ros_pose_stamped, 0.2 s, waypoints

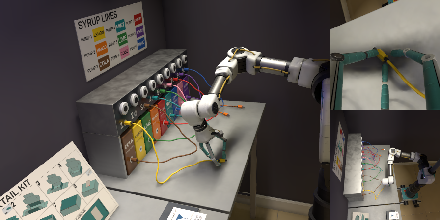R 444 -41 897, -27 -27 -92, 66 65 -38, 30, tips 0 -23 200, 18 11 200, -18 11 199. Base. Camera 128 1101 1681, 40 -82 -41, -91 -39 -10
pose: {position: {x: 0.4440, y: -0.0411, z: 0.8969}, orientation: {x: -0.378, y: -0.905, z: 0.182, w: 0.073}}
gripper: {position: 0.0302}
thumb: {thumb_x: 0.0000, thumb_y: -0.0231, thumb_z: 0.1996}
index: {index_x: 0.0177, index_y: 0.0106, index_z: 0.1998}
middle: {middle_x: -0.0179, middle_y: 0.0105, middle_z: 0.1993}
base: {forward: 0.0000, left: 0.0000, turn_left: 0.000}

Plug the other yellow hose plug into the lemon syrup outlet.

pose: {position: {x: 0.4393, y: -0.0453, z: 0.8909}, orientation: {x: -0.375, y: -0.898, z: 0.212, w: 0.088}}
gripper: {position: 0.0229}
thumb: {thumb_x: 0.0000, thumb_y: -0.0222, thumb_z: 0.1997}
index: {index_x: 0.0127, index_y: 0.0076, index_z: 0.1998}
middle: {middle_x: -0.0138, middle_y: 0.0084, middle_z: 0.1993}
base: {forward: -0.0001, left: 0.0006, turn_left: 0.000}
